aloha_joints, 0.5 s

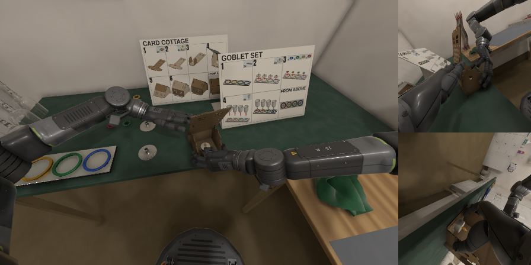R joints 104 44 -120 131 6 -28 -7, 448 -22 28, 86 28 -43, -42 86 -28, 86, tips 15 2 124, 20 87 125, 4 120 123, -12 106 122, -21 39 60. L joints 82 51 -77 93 134 -59 -54, 477 111 70, -20 -40 -89, -16 91 -37, 30, tips 56 -103 75, 26 -143 97, 4 -153 102, -18 -144 98, -40 -122 87. Torso joints 178. Base. Head 3 40. Camera 162 5 475, 64 4 -76, 5 -100 -1
[1.437, 0.894, -1.343, 1.622, 2.347, -1.029, -0.945, 0.31, 0.056, -0.103, 0.075, 0.026, -0.143, 0.097, 0.004, -0.153, 0.102, -0.018, -0.144, 0.098, -0.040, -0.122, 0.087, 1.808, 0.767, -2.101, 2.284, 0.110, -0.483, -0.128, 0.90, 0.015, 0.002, 0.124, 0.020, 0.087, 0.125, 0.004, 0.120, 0.123, -0.012, 0.106, 0.122, -0.021, 0.039, 0.060, 0.178, 0.000, 0.000, 0.000, 0.053, 0.699]

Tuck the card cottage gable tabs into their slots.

[1.426, 0.913, -1.343, 1.669, 2.327, -0.988, -0.936, 0.31, 0.056, -0.103, 0.075, 0.026, -0.142, 0.097, 0.004, -0.153, 0.102, -0.018, -0.144, 0.098, -0.039, -0.123, 0.085, 1.812, 0.759, -2.112, 2.281, 0.118, -0.489, -0.133, 0.90, 0.015, 0.006, 0.125, 0.027, 0.097, 0.125, 0.004, 0.119, 0.123, -0.012, 0.105, 0.123, -0.021, 0.039, 0.060, 0.178, 0.000, 0.000, 0.000, 0.053, 0.699]
